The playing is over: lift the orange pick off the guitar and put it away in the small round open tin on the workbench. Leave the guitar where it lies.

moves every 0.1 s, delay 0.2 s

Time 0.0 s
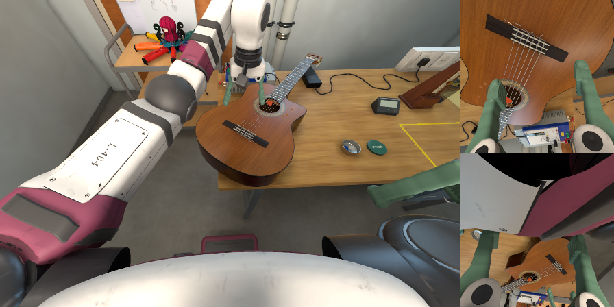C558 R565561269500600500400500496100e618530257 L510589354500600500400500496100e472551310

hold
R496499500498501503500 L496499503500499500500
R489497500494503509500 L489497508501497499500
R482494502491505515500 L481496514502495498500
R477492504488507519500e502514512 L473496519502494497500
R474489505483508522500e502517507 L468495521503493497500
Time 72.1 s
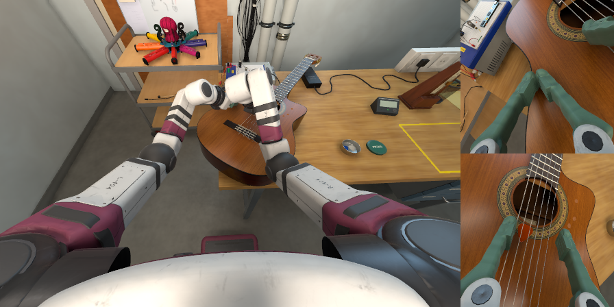C557 R534609372551573546579480443061e535598300 L506614388555561557562516423000e453591303

R506504501
R504508502
R502511503
R500512504
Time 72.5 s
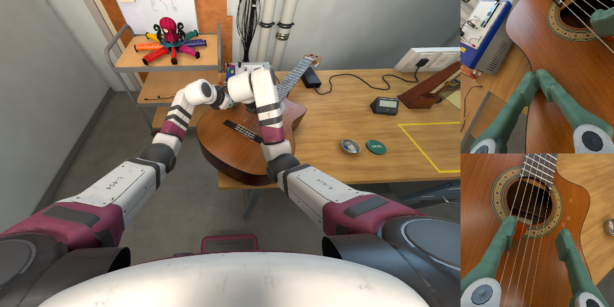C557 R536609371551573546580480443061e535599300 L506614388555561557562516423000e452591303

R499511504
R497508505
R494508507
R494506508
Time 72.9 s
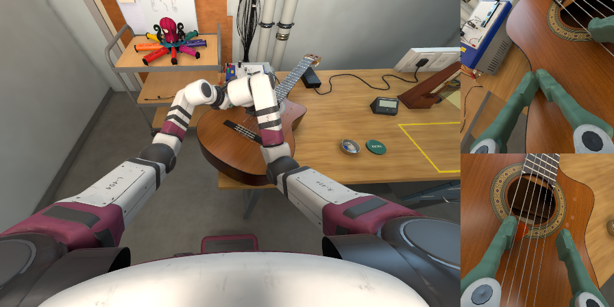C557 R535611372551572547580481443060e535600299 L505614389555561558562516424000e452591304

R495505506
R496505506
hold
hold
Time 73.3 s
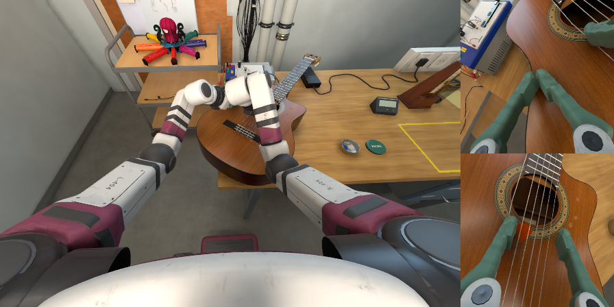C557 R534612373552572546579480442059e534599300 L505614389554561558562517424000e452591304

R501503505
R504502504
R505502504
R505503502
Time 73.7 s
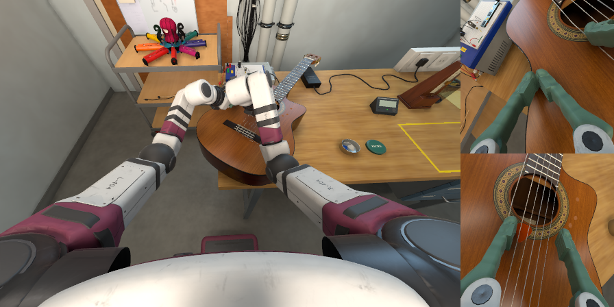C557 R534612372551573546580480443060e534599300 L505614389554561558562517424000e452591304

R505503499
R506503497
R508503495 L499512502
R509504494
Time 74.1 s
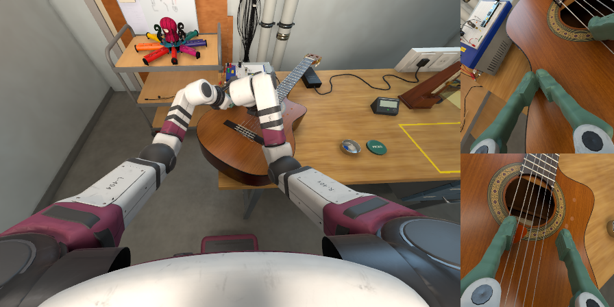C557 R537612371551572546580481443061e536600299 L506614388555561557562516423000e452591303

R508504496 L499512502
R505503499 L500512502
R500502503
R495500507
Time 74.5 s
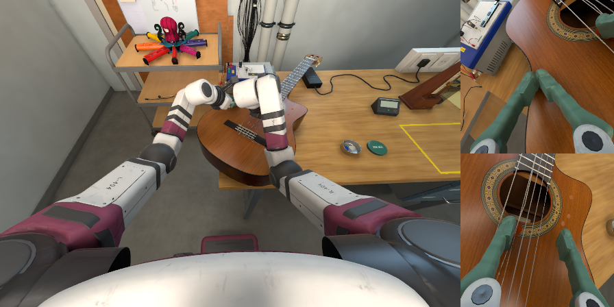C557 R539612369550573547580481443062e538602297 L506614388555561557562516423000e453591303

R495496507
R499492505
R502492503
R505496501
